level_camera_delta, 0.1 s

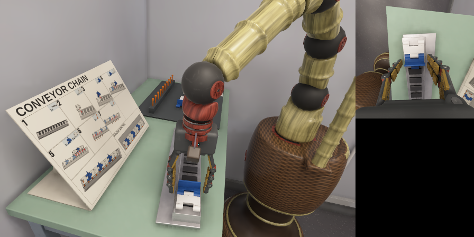R 58 419 381, 0 100 0, -100 0 10, 76. Camera 485, 3 51 86, 100 -6 0

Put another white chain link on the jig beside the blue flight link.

R501476502500500500500
